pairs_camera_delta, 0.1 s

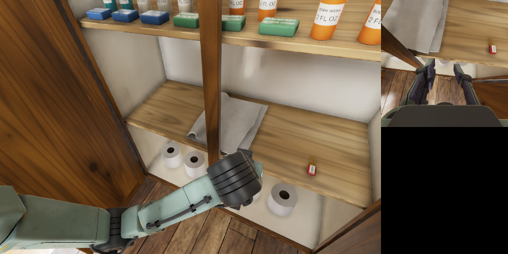R 157 108 551, 35 10 93, 91 17 -37, 42. Camera 563, -10 -70 -71

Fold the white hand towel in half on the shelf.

position x=+10 y=-16 z=+21 rotation rx=+1.3 ry=-3.4 rz=+1.1 grip=+3
